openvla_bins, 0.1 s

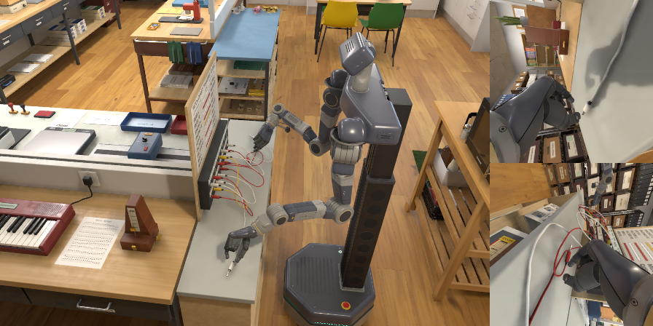R 57 -78 2047, -66 65 37, 0 50 -87, 8, tips 15 30 124, 16 63 126, 6 43 74, -10 40 65, -21 39 59. L -46 359 1459, -31 95 -8, 94 29 -20, 13, tips 15 -27 124, 15 -66 125, 7 -44 75, -10 -40 66, -22 -39 59. Base. Camera 1222, -1 -79 -61

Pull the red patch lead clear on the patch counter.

130 128 126 128 141 134 22 128 128 128 128 128 128 128 128 128 128 128 128 128 128 128 128 128 128 128 128 128 34 128 128 128 128 128 128 128 128 128 128 128 128 128 128 128 128 128 128
